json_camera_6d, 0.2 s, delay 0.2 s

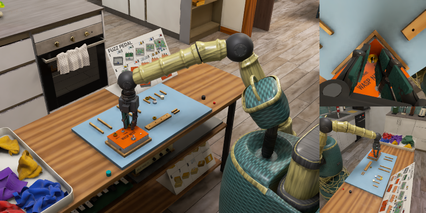R -138 80 1648, 0 82 57, 96 15 -22, 22. Base. Camera 1080, 0 -83 -57
{"arm": {"position": [-0.138, 0.080, 1.648], "rotation": [0.262, -0.545, 0.796, 0.965, 0.150, -0.215], "gripper": 0.022}, "base": [0.000, 0.000, 0.000]}

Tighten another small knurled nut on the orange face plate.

{"arm": {"position": [-0.137, 0.081, 1.648], "rotation": [-0.517, -0.485, 0.705, 0.856, -0.291, 0.427], "gripper": 0.022}, "base": [0.000, 0.000, 0.000]}
